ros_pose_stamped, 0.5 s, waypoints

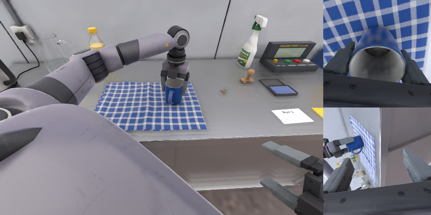R 397 -37 92, 40 78 -48, -21 -43 -88, 94. L 520 345 64, 0 -1 -100, 36 -93 0, 81. Head 42 43. Camera 120 56 414, 54 49 -68, 67 -74 0
right_pose: {position: {x: 0.3971, y: -0.0369, z: 0.0916}, orientation: {x: -0.835, y: 0.200, z: -0.122, w: 0.497}}
right_gripper: {position: 0.0936}
left_pose: {position: {x: 0.5198, y: 0.3447, z: 0.0641}, orientation: {x: 0.983, y: 0.181, z: -0.003, w: 0.002}}
left_gripper: {position: 0.0806}
head: {pan: 0.734, tilt: 0.750}

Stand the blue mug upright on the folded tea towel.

right_pose: {position: {x: 0.3969, y: -0.0369, z: 0.0917}, orientation: {x: -0.835, y: 0.200, z: -0.122, w: 0.497}}
left_pose: {position: {x: 0.5203, y: 0.3450, z: 0.0610}, orientation: {x: 0.983, y: 0.182, z: -0.003, w: 0.003}}
left_gripper: {position: 0.0704}
head: {pan: 0.735, tilt: 0.748}
